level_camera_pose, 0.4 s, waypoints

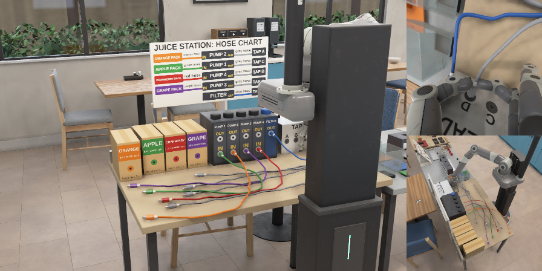R 542 649 2035, 22 95 22, -77 30 -56, 6, tips 0 -15 156, 30 104 173, 0 15 159, -30 95 176. Base. Camera 1508, -1 29 96, 100 2 0
R636662759522595522423530444006t500500500i500500500m500500500r500500500 B500500500

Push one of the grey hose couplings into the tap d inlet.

R634662761521595522423530444000t500514492i500503498m500475484
